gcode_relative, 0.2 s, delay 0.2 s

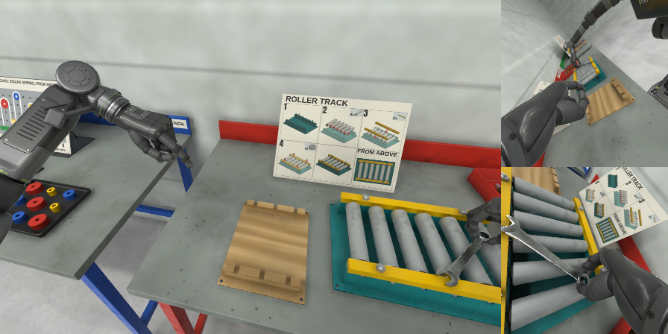R 549 -469 83, 1 -1 -100, 67 74 0, 17, tips 16 34 124, 23 65 125, 7 67 124, -10 43 56, -22 42 50. L 474 288 255, 0 -26 -97, 0 97 -26, 0, tips 32 -78 95, 28 -109 121, 5 -40 64, -10 -38 59, -22 -37 55. Base. Camera 104 17 575, 76 16 -62, 20 -98 -1

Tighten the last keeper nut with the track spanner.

T1 G91 G1 X0.5 Y-8.0 Z-1.1 A0.5 B0.7 C0.0 S2.5
